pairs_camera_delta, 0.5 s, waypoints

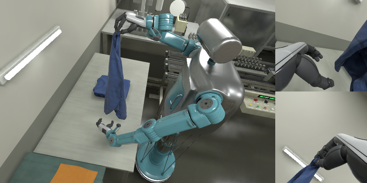R -93 -284 711, -79 38 48, -61 -57 -55, 0, tips 12 37 125, 22 48 125, 5 51 124. L -231 220 1125, 3 -31 95, 99 16 2, 70, tips 15 -4 124, 21 -89 125, 4 -89 125. Base. Camera 1219, 13 -67 -73

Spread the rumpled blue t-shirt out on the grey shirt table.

R: position x=+1 y=+0 z=-1 thumb thumb_x=+7 thumb_y=+31 thumb_z=-14 index index_x=-3 index_y=-19 index_z=-10 middle middle_x=+0 middle_y=-8 middle_z=-4 | L: position x=-1 y=+1 z=+0 rotation rx=+0.0 ry=-0.2 rz=-0.2 grip=+1 thumb thumb_x=+0 thumb_y=+1 thumb_z=+0 index index_x=+0 index_y=+0 index_z=+0 middle middle_x=+0 middle_y=+0 middle_z=+0 | base forward=+0 left=+0 turn_left=+0.0
